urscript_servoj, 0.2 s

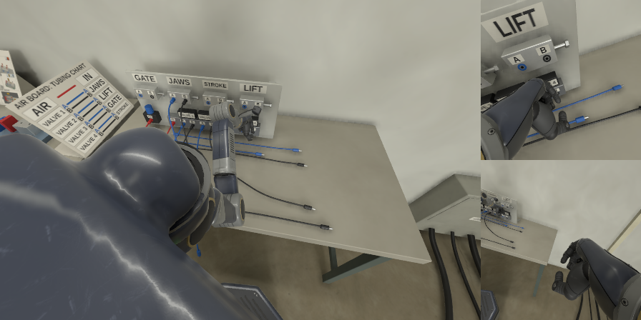R joints 85 85 -44 62 119 -109 -33, 381 -474 1271, 1 45 -90, 82 51 26, 10, tips 17 29 106, 18 64 108, 6 44 74, -10 40 66, -21 39 59. L joints 27 30 24 86 12 -79 -1, 509 487 963, 26 -29 -92, -75 -67 0, 10, tips 18 -29 106, 18 -65 108, 6 -43 74, -10 -41 66, -21 -40 59. Torso joints 659. Base. Head 50 50. Camera 82 58 1516, 41 49 -77, 77 -64 0
servoj([1.4827, 1.4765, -0.7595, 1.0734, 2.0815, -1.8981, -0.5725]) # right
rq_move(230) # right
set_thumb([0.017, 0.029, 0.106]) # right
set_index([0.018, 0.064, 0.108]) # right
set_middle([0.006, 0.044, 0.074]) # right
set_ring([-0.010, 0.040, 0.066]) # right
set_little([-0.021, 0.039, 0.059]) # right
servoj([0.4676, 0.5284, 0.4258, 1.5008, 0.2171, -1.3783, -0.0207]) # left
rq_move(230) # left
set_thumb([0.018, -0.029, 0.106]) # left
set_index([0.018, -0.065, 0.108]) # left
set_middle([0.006, -0.043, 0.074]) # left
set_ring([-0.010, -0.041, 0.066]) # left
set_little([-0.021, -0.040, 0.059]) # left
set_torso([0.659])
set_base([0.000, 0.000, 0.0000])
set_head([0.8722, 0.8716])

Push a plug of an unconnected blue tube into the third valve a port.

set_thumb([0.017, 0.030, 0.106]) # right
set_little([-0.022, 0.040, 0.059]) # right
servoj([0.4797, 0.4905, 0.4159, 1.3967, 0.2981, -1.2909, -0.1693]) # left
rq_move(229) # left
set_index([0.017, -0.065, 0.107]) # left
set_middle([0.006, -0.044, 0.074]) # left
set_base([0.000, 0.000, 0.0004])
set_head([0.8699, 0.8716])
